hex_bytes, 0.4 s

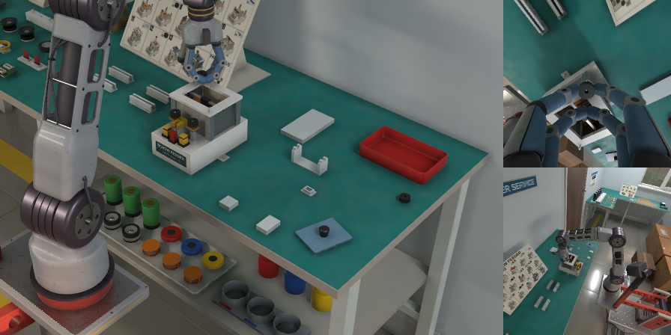R -93 946 1640, 2 100 -6, 96 -1 29, 18, tips 19 -17 146, 18 16 146, -18 5 141, -18 -5 141. Base. Camera 1100, 1 59 80, 100 -2 0

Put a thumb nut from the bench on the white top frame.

80A7B17F5842802BD1F9F80080080080080D805800800800800800800800800800
